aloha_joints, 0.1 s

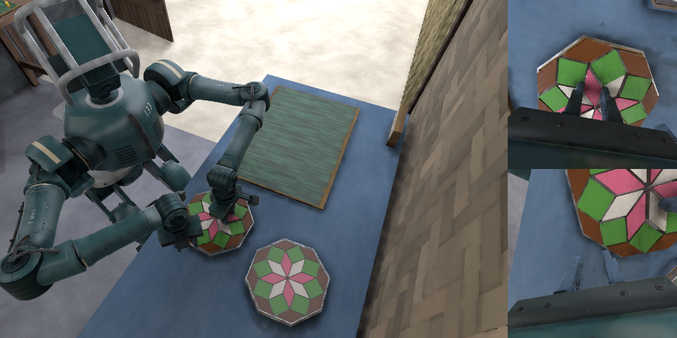R joints 104 41 -99 111 -80 86 -73, 415 -143 64, 0 0 -100, 61 79 0, 36. L joints 98 15 -97 91 -82 85 83, 447 6 41, 0 0 -100, 13 -99 0, 28. Torso joints 255. Base. Camera 777 -320 902, -35 49 -80, 82 57 0
[1.715, 0.262, -1.688, 1.590, -1.434, 1.490, 1.442, 0.25, 1.823, 0.713, -1.734, 1.943, -1.393, 1.504, -1.275, 0.33, 0.255, 0.000, 0.000, 0.000]

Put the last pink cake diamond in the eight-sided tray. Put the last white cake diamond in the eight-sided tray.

[1.715, 0.263, -1.688, 1.590, -1.434, 1.491, 1.442, 0.20, 1.823, 0.713, -1.734, 1.944, -1.393, 1.504, -1.274, 0.33, 0.255, 0.000, 0.000, 0.000]
